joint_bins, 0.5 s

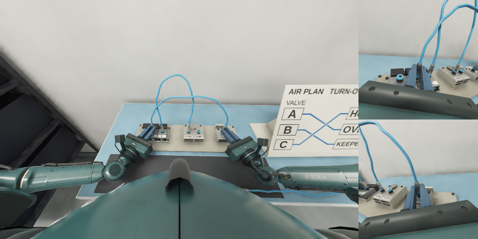R joints 61 67 -120 122 -72 -58 -47, 425 -203 71, 91 41 -5, 41 -91 0, 10. L joints 40 57 -94 123 116 52 114, 432 123 77, 90 -44 -4, -44 -90 0, 10. Torso joints 422. Base. Head 0 48. Camera 108 1 498, 67 0 -74, 0 -100 0

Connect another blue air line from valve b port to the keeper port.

128 128 128 128 128 128 128 1 125 126 128 123 124 128 131 1 128 128 128 128 128 128
